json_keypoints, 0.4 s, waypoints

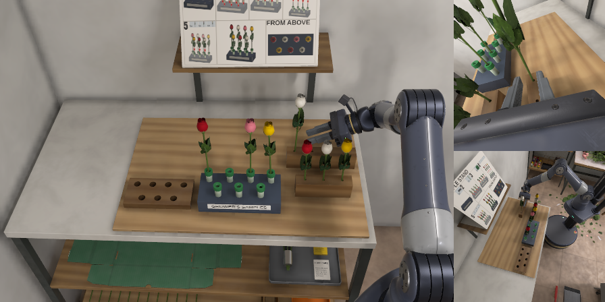R 611 -244 937, 63 65 -43, 72 -70 0, 28. Base. Camera -80 624 2014, 55 -42 -72, -65 -76 -5
{"arm": {"points": [535.2, -322.1, 987.7, 593.5, -227.3, 936.7, 627.9, -260.9, 936.5]}, "base": [0.0, 0.0, 0.000]}

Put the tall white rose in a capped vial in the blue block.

{"arm": {"points": [564.5, -288.0, 986.6, 623.0, -193.3, 935.7, 657.4, -226.9, 935.5]}, "base": [-0.1, -0.2, 0.000]}
